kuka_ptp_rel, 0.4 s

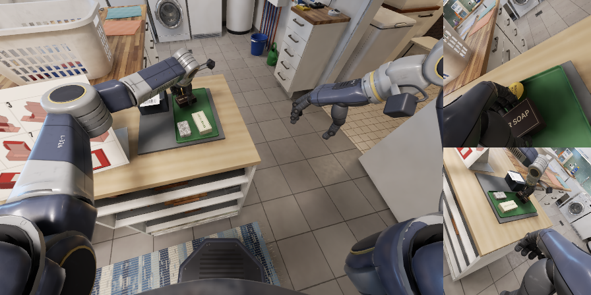R joints 66 76 -47 112 96 -97 -5, 399 -230 1112, 0 0 -100, 67 75 0, 69, tips 15 5 124, 21 89 125, 4 89 125, -13 89 121, -27 91 108. L joints 13 88 -94 47 57 -72 72, 712 154 957, 0 0 -100, -86 -51 0, 47, tips 16 -16 124, 21 -78 125, 4 -78 125, -12 -78 122, -28 -90 109. Torso joints 573. Base. Head 0 54. Camera 108 -1 1427, 58 0 -81, 0 -100 0

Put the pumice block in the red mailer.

R: PTP_REL {A1 -2.66, A2 1.11, A3 -0.15, A4 -0.98, A5 0.18, A6 0.56, A7 0.12}
R: GRIP(69.0)
L: PTP_REL {A1 3.87, A2 7.98, A3 3.41, A4 5.99, A5 5.25, A6 -5.50, A7 -4.94}
L: GRIP(32.6)
SET_torso({t1 -5.8})
